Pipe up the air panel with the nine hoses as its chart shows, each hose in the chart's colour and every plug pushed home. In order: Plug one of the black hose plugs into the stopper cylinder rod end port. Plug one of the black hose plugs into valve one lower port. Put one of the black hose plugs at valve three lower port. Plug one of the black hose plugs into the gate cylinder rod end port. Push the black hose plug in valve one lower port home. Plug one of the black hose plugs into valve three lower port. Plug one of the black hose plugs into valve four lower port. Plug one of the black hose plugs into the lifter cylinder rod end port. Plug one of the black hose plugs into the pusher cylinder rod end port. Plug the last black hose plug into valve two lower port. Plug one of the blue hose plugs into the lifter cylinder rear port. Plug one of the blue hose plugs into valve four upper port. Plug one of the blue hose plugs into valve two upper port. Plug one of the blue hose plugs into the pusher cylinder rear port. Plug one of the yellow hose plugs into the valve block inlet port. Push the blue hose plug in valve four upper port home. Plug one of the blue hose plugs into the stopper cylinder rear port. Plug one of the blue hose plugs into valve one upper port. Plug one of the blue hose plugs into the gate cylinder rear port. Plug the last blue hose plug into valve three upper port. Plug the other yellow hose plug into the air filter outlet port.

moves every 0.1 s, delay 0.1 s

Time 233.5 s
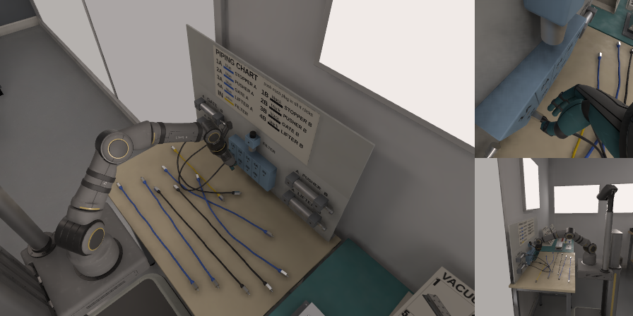C549 R492741464495579561556553436021t512522605i518556605m504556605e413668412

R498494491500496499500
R496492487499492497500e491487493
R494491483499488494500
R492491481499484493500
R492491478499482492500
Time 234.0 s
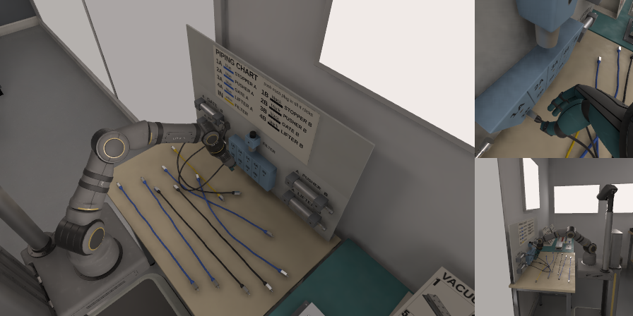C549 R491739459492580560564550442021t512522605i518556605m504556605e410663408

R492492479499480491500
R494493482499479490500
R496496485498479490500
R499498488498479490500
R500499490498479491500
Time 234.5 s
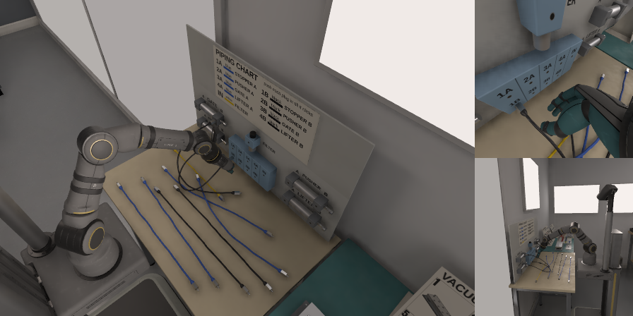C549 R488736453487582557582541460021t512522605i518556605m504556605e408656401

R501499491499478491500
R501499492499478490500
R501499492499479490500
R501499492499479490500
R500499492499479491500
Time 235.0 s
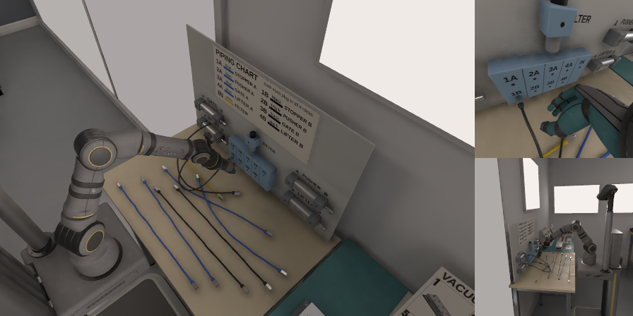C549 R488736449482585550596527488021t512522605i518556605m504556605e411651392

R501499492499479491500
R501499492498479491500
R501499492498478490500
R500500492499478490500
R500500492499478490500
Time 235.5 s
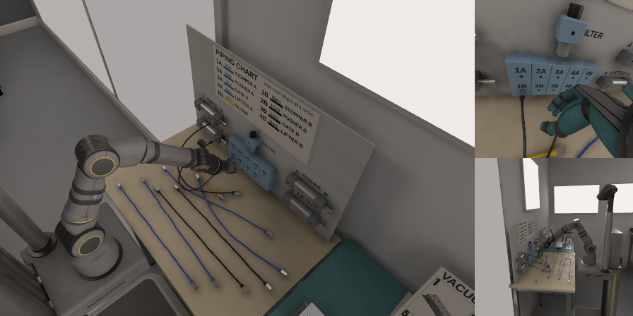C549 R488736445480589542598514517021t512522605i518556605m504556605e416650384

R501499492499478490500
R500499492499479490500
R501499493499479491500
R500499493499478491500
R501499493499478490500
